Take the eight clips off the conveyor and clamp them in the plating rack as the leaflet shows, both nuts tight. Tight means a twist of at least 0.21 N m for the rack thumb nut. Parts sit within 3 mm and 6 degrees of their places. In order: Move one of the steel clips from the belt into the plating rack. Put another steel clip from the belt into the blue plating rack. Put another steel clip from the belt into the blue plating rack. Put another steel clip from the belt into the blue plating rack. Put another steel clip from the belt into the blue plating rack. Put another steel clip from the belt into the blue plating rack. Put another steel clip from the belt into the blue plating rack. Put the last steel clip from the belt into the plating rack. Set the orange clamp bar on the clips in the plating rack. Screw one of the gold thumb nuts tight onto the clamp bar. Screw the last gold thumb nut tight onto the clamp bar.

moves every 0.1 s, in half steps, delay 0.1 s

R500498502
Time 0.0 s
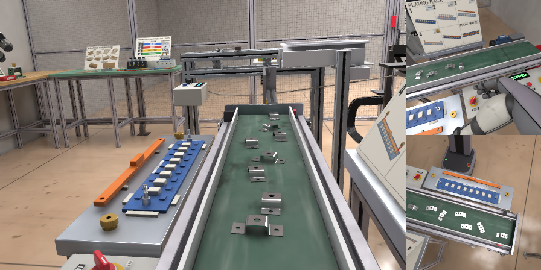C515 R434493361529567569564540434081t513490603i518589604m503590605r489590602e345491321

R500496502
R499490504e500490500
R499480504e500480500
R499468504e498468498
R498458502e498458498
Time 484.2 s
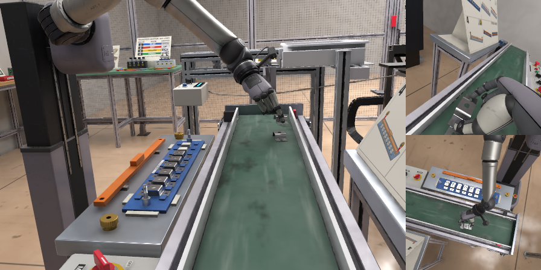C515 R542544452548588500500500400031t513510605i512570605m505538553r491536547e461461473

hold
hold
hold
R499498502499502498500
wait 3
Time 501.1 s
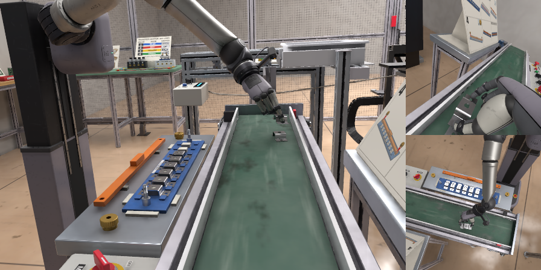C515 R542544453548588500500500400031t513510605i512570605m505538553r491536547e461461473

hold
hold
hold
R499498502500496500500
R499498504501494502500
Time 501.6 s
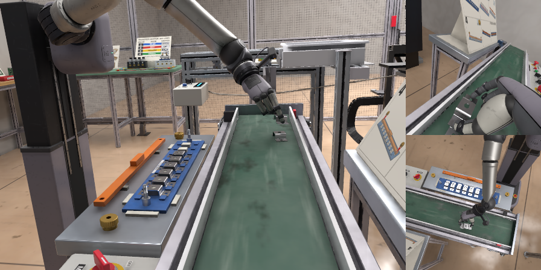C515 R542544452548587499499500400031t513510605i512570605m505538553r491536547e461461473

R499496502501494502500
R499496502500496500500
hold
hold
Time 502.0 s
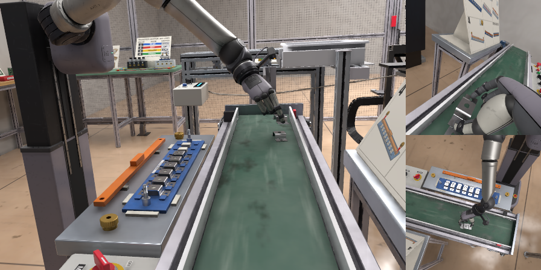C515 R542544452548588501502500400031t513510605i512570605m505538553r491536547e461461472

hold
R499494502500502500500
R499492502500506500500
R499496504500506500500
R499500504500506500500
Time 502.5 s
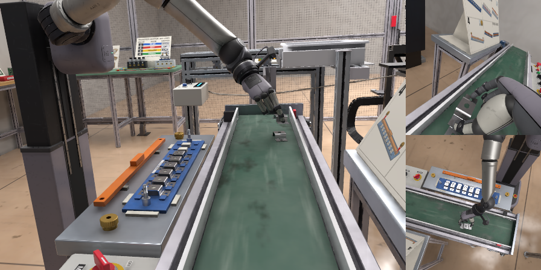C515 R542544452548588500501500400031t513510605i512570605m505538553r491536547e461461473

R499502502
hold
hold
hold
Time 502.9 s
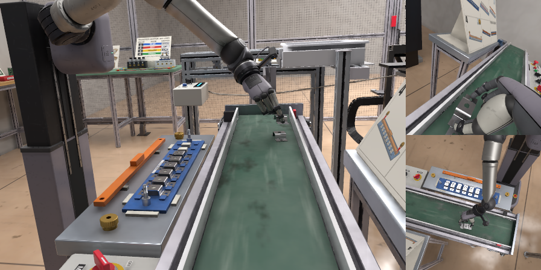C515 R542544452548588499498500400031t513510605i512570605m505538553r491536547e461461473

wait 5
R499498502498500501500
hold
hold
hold
hold
R499496502499498498500
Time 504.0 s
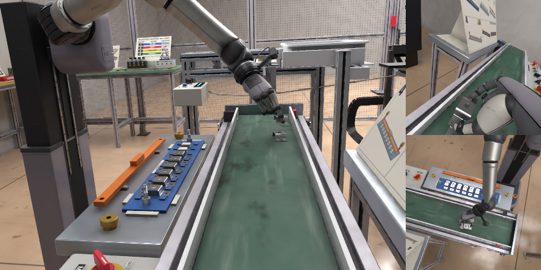C515 R542544452548588499498499400031t513510605i512570605m505538553r491536547e461462473

hold
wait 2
R497498503
hold
hold
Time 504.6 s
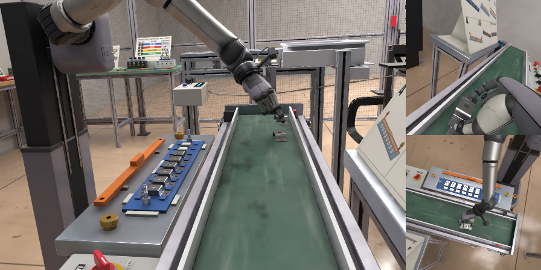C515 R542544452548588499499499400031t513510605i512570605m505538553r491536547e461461473

hold
R499496504502498501500
hold
R499496504500496500500
hold
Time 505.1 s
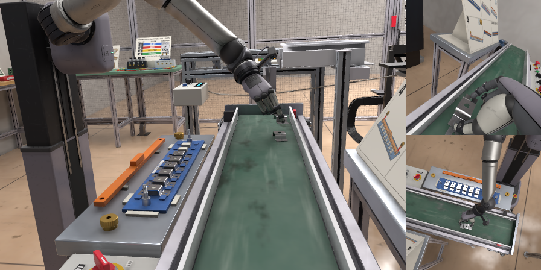C515 R542544453548588500500500400031t513510605i512570605m505538553r491536547e461461473

hold
R499498502500500500500
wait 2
R496498501500504500500
R496498501500506500500
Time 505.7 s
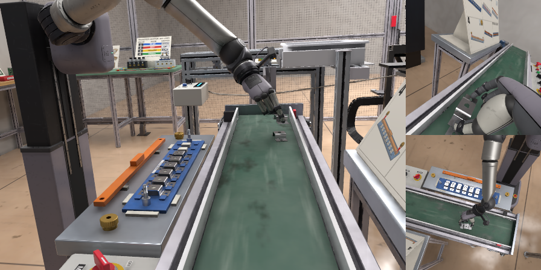C515 R542544453548588501501500400031t513510605i512570605m505538553r491536547e461461473

hold
hold
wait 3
R501496502
hold
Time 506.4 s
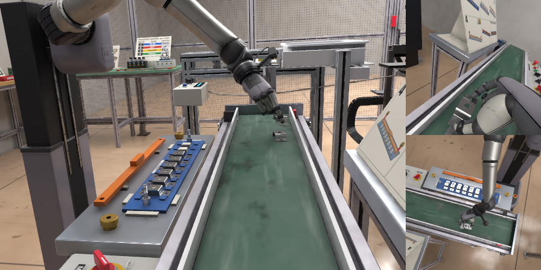C515 R542544452548588499498500400031t513510605i512570605m505538553r491536547e461461473

hold
R499498502
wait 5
R498498501498500499500
hold
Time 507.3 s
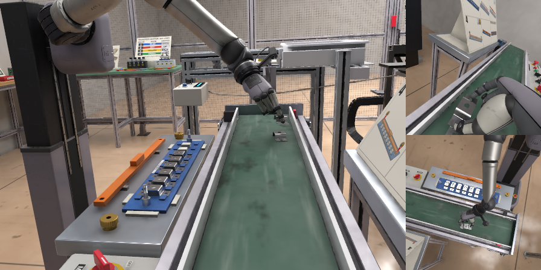C515 R542544452548588499498500400031t513510605i512570605m505538553r491536547e461461473

R497498503
hold
hold
hold
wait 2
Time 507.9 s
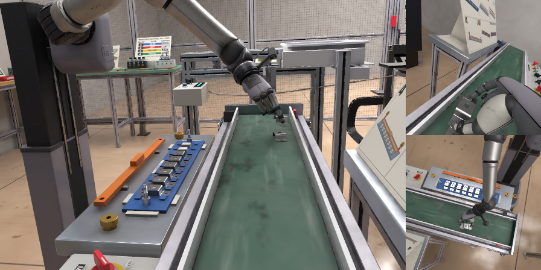C515 R542544452548588499498499400031t513510605i512570605m505538553r491536547e461461473

hold
R499496502502498499500
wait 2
R499498502500498500500
hold
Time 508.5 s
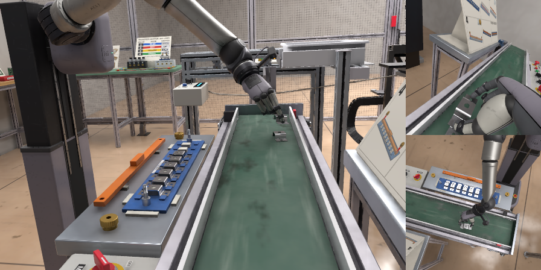C515 R542544452548588500499500400031t513510605i512570605m505538553r491536547e461461473

hold
hold
R499498502499502502500
hold
R499496504
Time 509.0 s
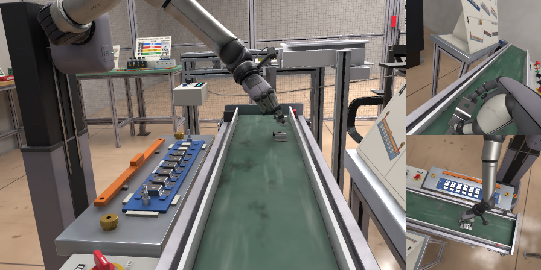C515 R542544452548588500500500400031t513510605i512570605m505538553r491536547e461461473

hold
hold
hold
R499498502499500498500
R498498501
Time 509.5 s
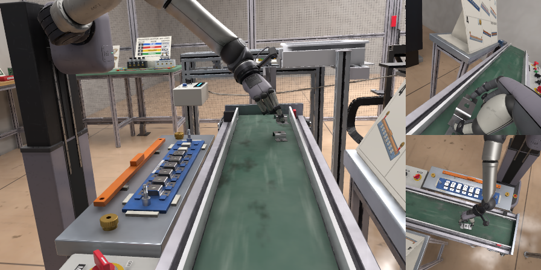C515 R542544453547588499499500400031t513510605i512570605m505538553r491536547e461461473

hold
hold
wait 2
R499498502500502500500
hold
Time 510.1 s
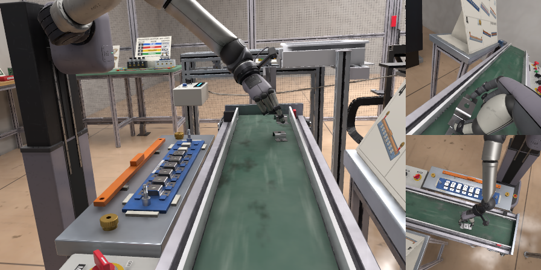C515 R542544452548588499499500400031t513510605i512570605m505538553r491536547e461461473

hold
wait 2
R499496502500498500500
hold
hold
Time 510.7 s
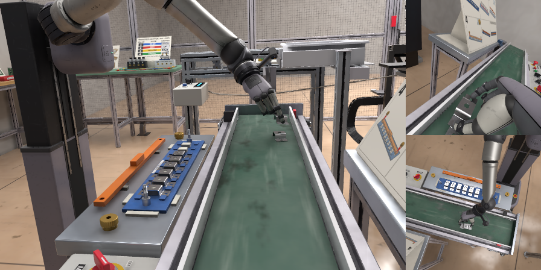C515 R542544452548588499499500400031t513510605i512570605m505538553r491536547e461461473

hold
R497498505
R497498505499502498500
hold
hold
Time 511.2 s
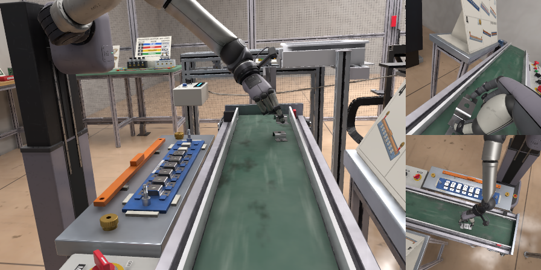C515 R542544453548588499499500400031t513510605i512570605m505538553r491536547e461461473

hold
hold
R498498501
R498498501500498500500
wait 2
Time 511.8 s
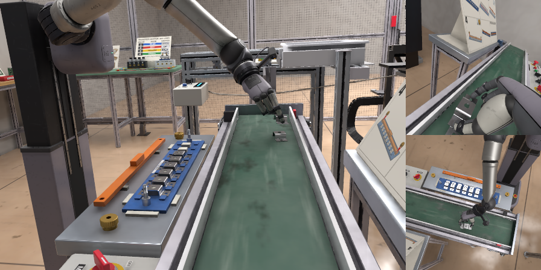C515 R542544452548588499499500400031t513510605i512570605m505538553r491536547e461461473

hold
hold
R499496502
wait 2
R499496502501500502500
hold
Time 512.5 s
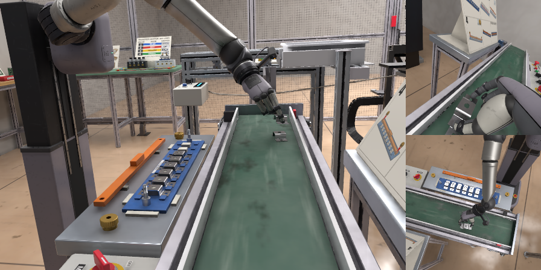C515 R542544452548588500499500400031t513510605i512570605m505538553r491536547e461461473

hold
R499498504
hold
hold
hold
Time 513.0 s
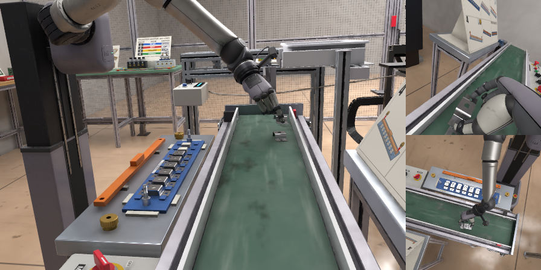C515 R542544453547588500499500400031t513510605i512570605m505538553r491536547e461461473

hold
R498498501499502498500
hold
hold
hold
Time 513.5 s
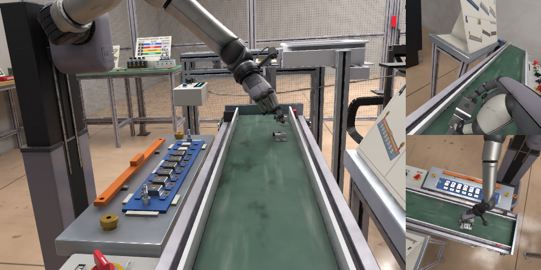C515 R542544452548588499498500400031t513510605i512570605m505538553r491536547e461461473

hold
R499496502498498501500
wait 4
R497498505
hold
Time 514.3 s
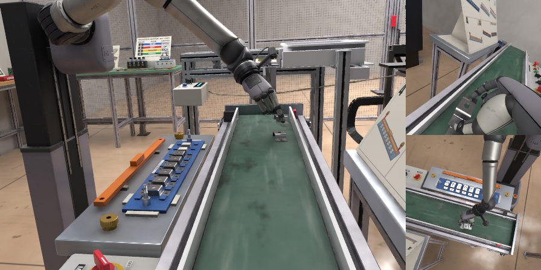C515 R542544452548588499499499400031t513510605i512570605m505538553r491536547e461461473

hold
R499498502
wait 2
R499498502500498500500
R499498502500496500500
hold
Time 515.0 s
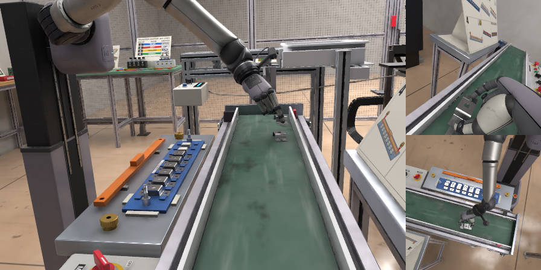C515 R542544453548588500500500400031t513510605i512570605m505538553r491536547e461461473

hold
hold
R499496502500502500500
R499496502502506499500
hold
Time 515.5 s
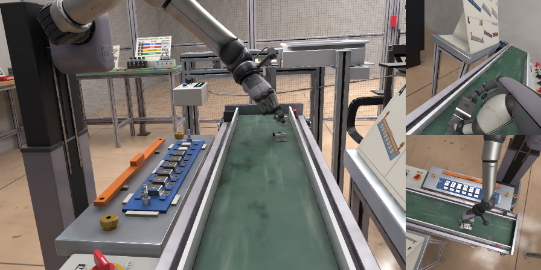C515 R542544453548588500501500400031t513510605i512570605m505538553r491536547e461461473

R497498503
hold
hold
hold
R500498500498500501500
